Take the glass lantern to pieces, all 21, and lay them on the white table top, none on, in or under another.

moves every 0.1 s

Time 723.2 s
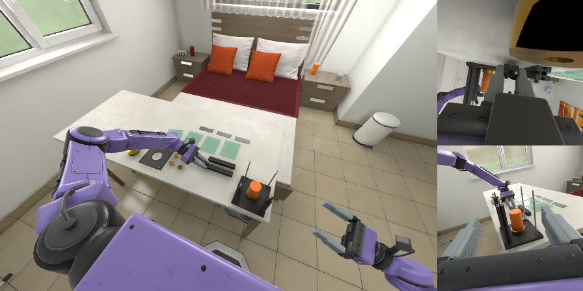C550 R580625283422497563563500578094e616591173 L484667355578554469537500593021e404582321

L499503500
L499503501
L499503501
hold
L500502500
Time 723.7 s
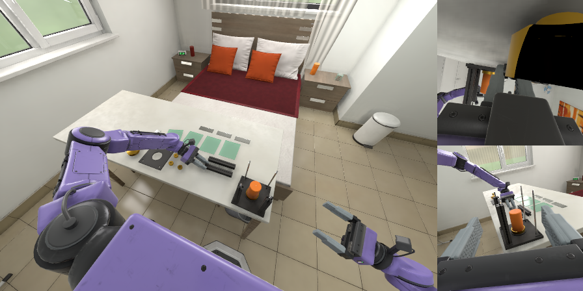C550 R580625283422497563563500578094e616591173 L484668355578554469536500593021e404583321

L500503500
L500500500
hold
hold
hold
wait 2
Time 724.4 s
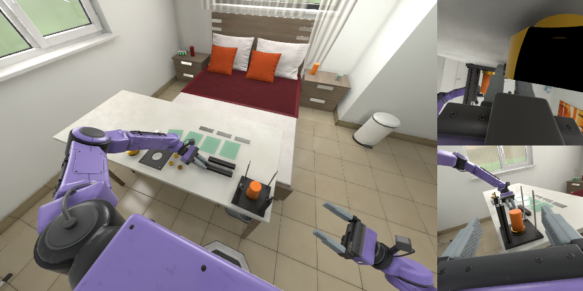C550 R580624283422497563563500578094e616591173 L484668356578554469536500593021e404583321

L500500500500500500514
L501500500500500500513
hold
hold
hold
hold
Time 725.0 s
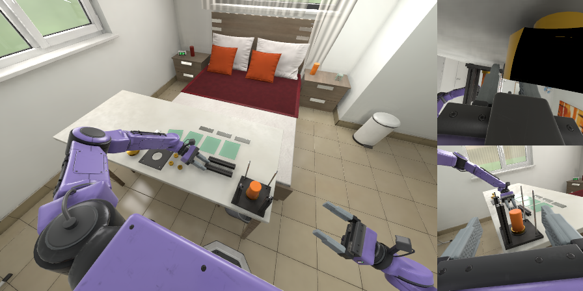C550 R580624283422497563563500578094e616591173 L484668356578554469536500593034e404583321

L500493500
L500483500
L501468500
L502457498502501501500
L505452495506504503500
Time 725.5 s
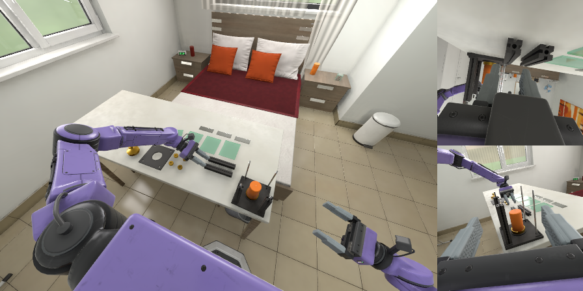C550 R580624283422496563563500578094e616591173 L484657355578555470537499593034e401578319

L507454491510508504500
L509462488513511505500
L510469486515513506503
L511474486516514507500e493490494
L512475487517514507500e498490497
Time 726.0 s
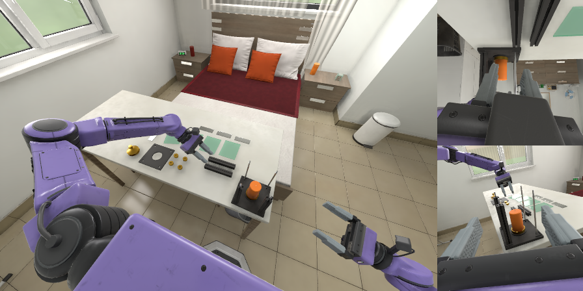C550 R580625283422496563563500578094e616591173 L489641350567569471553483583037e395570315

L512477488517513507500
L512477488517513507500
L512478489516513507500
L511478489516513507503
L510478489516513507500
